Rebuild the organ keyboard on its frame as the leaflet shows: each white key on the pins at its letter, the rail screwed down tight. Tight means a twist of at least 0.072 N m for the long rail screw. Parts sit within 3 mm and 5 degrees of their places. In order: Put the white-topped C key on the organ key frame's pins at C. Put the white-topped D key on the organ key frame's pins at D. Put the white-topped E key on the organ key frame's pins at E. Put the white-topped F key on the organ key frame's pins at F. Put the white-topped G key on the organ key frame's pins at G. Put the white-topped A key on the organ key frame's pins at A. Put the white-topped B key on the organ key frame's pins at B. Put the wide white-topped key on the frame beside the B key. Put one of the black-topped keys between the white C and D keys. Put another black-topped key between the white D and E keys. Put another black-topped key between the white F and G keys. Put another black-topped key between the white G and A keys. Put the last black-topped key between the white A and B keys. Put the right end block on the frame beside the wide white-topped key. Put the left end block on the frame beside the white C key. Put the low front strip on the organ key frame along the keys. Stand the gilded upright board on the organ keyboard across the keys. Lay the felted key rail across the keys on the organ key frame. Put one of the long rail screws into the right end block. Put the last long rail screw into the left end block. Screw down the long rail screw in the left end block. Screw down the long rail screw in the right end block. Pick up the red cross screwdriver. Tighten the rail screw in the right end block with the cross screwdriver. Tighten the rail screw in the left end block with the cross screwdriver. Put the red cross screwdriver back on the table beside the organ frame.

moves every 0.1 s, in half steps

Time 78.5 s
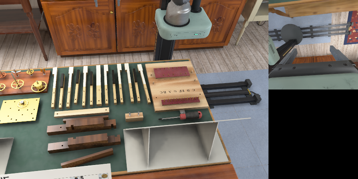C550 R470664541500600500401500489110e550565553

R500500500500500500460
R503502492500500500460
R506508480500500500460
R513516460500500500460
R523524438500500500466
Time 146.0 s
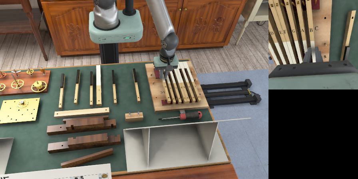C550 R545710447500600500401500488012e504587497

R500510500
R500510500
R500510500
R498512499
R500512500
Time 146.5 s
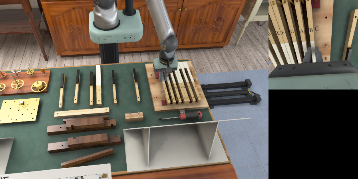C550 R545713447500600500401500488012e505588495

R500510500
hold
R500500500
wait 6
R500502500
hold
R500504500
hold
hold
R500500500
hold
hold
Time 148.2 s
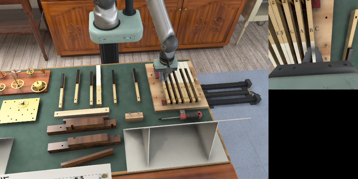C550 R545713447500600500401500488012e505589495

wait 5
R500500500500500500515
R500500500500500500504
hold
hold
hold
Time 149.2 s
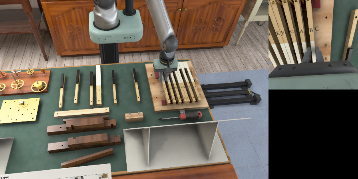C550 R545713447500600500401500488016e505589495

R500492500
R500484500
R493468500
R486452500500500500518
R463456501
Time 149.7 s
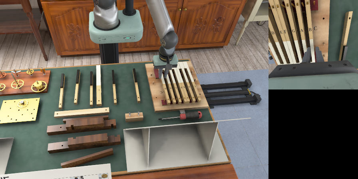C550 R543706447500600500401500488027e502585498

R436478502
R416494503
R405498505
R400500504
R400502502
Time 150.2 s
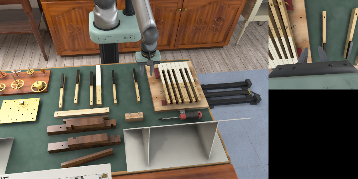C550 R520703448500600500401500488034e490578501

R400502502
R400502504
R400502504
R398502503
R400500502
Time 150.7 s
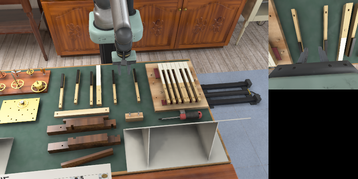C550 R492704448500600500401500488034e477574502

R400500504
R403502504
R403502504
R417512501
R438528501
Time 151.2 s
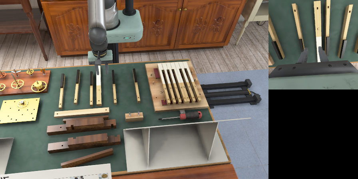C550 R465705448500600500401500488034e465573502

R466534501
R487530501
R499520502
R500508500
hold
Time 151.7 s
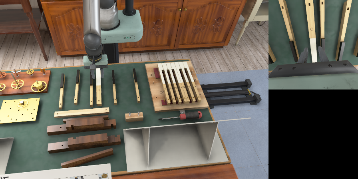C550 R461711449500600500401500488034e463576497

hold
R500508500
R500516500
R500526500
R500534500
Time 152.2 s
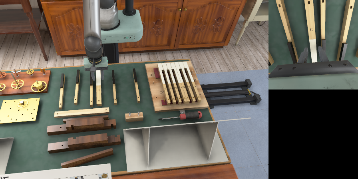C550 R461716449500600500401500488034e463578494

R500530500
R500520500
hold
R500502500
R500500500500500500466
